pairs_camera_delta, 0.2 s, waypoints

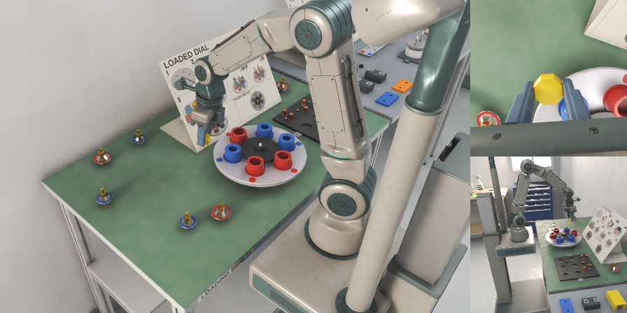R -87 -54 1228, -13 73 67, 35 -60 72, 34. Base. Camera 885, 0 -76 -64

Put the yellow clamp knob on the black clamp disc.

position x=+65 y=-10 z=+13 rotation rx=+0.0 ry=+0.3 rz=-0.3 grip=-10 | base forward=+0 left=+0 turn_left=+0.0
